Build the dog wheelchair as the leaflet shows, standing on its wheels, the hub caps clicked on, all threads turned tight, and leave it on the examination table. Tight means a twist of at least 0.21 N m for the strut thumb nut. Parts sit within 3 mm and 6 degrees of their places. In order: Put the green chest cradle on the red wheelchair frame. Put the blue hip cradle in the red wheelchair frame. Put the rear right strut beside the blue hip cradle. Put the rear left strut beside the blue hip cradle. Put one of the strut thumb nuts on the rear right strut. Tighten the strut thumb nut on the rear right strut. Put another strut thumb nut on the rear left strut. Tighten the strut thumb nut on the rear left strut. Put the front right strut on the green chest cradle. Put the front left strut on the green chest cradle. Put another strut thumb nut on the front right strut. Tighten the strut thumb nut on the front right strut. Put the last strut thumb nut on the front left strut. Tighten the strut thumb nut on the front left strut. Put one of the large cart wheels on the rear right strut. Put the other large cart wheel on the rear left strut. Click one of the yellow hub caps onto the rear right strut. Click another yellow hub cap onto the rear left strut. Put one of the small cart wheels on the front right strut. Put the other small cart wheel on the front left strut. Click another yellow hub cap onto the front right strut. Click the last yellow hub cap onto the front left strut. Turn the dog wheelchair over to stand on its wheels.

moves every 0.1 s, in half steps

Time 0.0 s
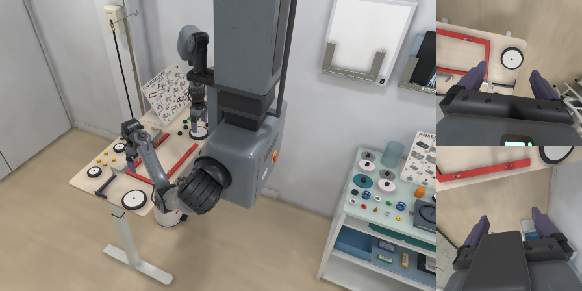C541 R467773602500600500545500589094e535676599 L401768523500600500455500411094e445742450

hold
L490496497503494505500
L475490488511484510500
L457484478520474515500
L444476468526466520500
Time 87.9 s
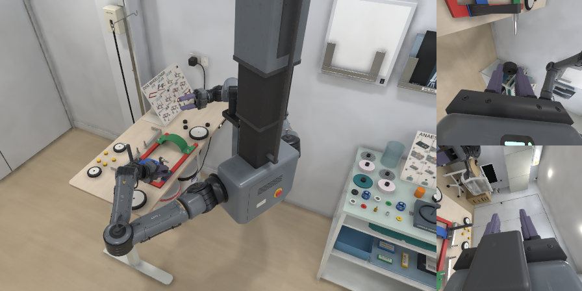C541 R450723585413494451505400505044e576763614 L429784531556556560546418534029e407745409

B500501433
B500501430
B500501427
B500500424
B500500421
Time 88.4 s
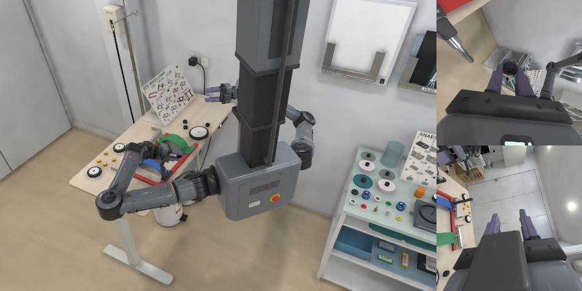C541 R481723604403494477506400504044e609763597 L446784557571556542553418520029e390745446

B499501420
B499501418
B500500418
B500500418
B500501417
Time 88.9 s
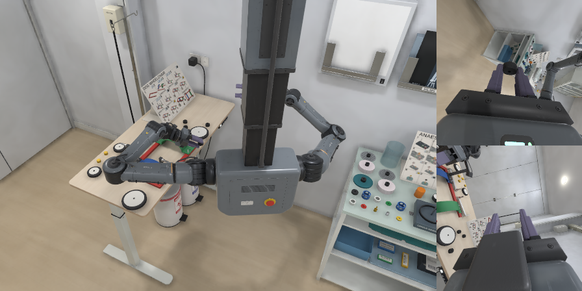C541 R520723614401494508506400501044e640763567 L473784580581556518557418502029e384745491

B500501418
B500501420
B499500422
B499500424
B500500428
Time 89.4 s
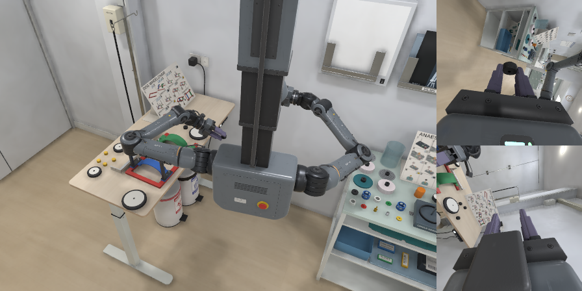C541 R559723611408494538507400500044e659763530 L504784593582556492555418485029e393745536

B500501431
B500501435
B500501439
B500500444
B500500449
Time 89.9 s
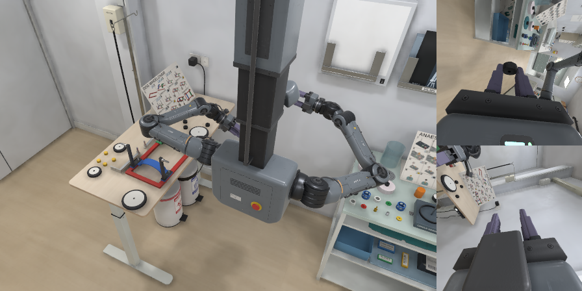C541 R588723601419494559506400498044e666763497 L529784597578556473550418472029e409745568

B500500454
B500500460
B500500466
B499500473
B499500479
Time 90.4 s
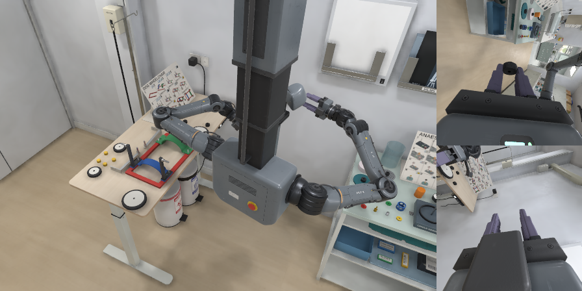C541 R603723592428494569506400497044e666763477 L544784596574556463546418466029e422745585

B500501485
B500501492
hold
hold
hold
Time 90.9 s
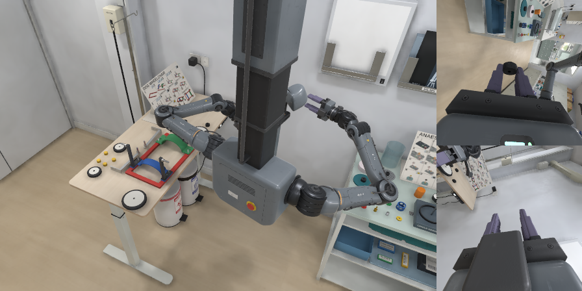C541 R604723590429494570506400497044e666763474 L546784595573556462545418465029e425745588

hold
L468504500493496507500
L432510498486492516500
L402514496483488522500
L387514496483488524500
